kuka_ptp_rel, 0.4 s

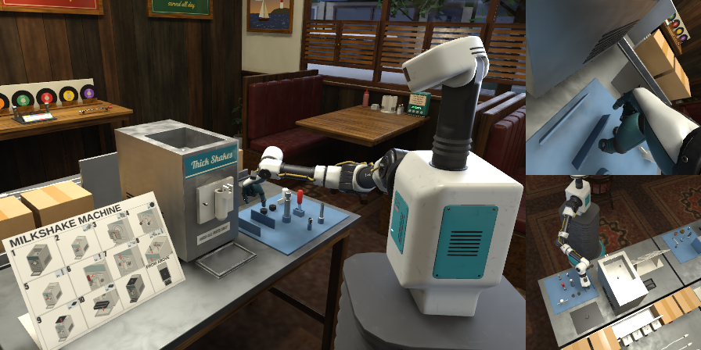R joints 10 63 76 45 -65 20, 410 -685 94, -17 -5 -98, 84 -54 -12, 44, tips 15 6 125, 15 86 125, 6 44 74, -10 40 66, -21 39 60. Torso joints 336. Base. Camera 346 708 759, 2 -93 -36, -100 -4 3

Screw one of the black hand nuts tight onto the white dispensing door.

PTP_REL {A1 2.77, A2 -2.95, A3 -6.75, A4 -9.71, A5 0.50, A6 11.81}
GRIP(32.8)
SET_thumb({thumb_x -0.1, thumb_y 5.0, thumb_z 0.7})
SET_index({index_x 0.0, index_y -6.4, index_z 0.7})
